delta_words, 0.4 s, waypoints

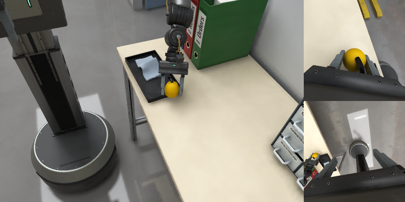R -343 288 414, 0 100 0, -94 0 -34, 110. L 78 694 661, -5 79 -61, -100 1 10, 57. Camera 769, 0 75 66, 100 0 0

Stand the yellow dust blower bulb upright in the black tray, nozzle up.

R right 0 L left 37 down 1 away 85 cw 8 close 12
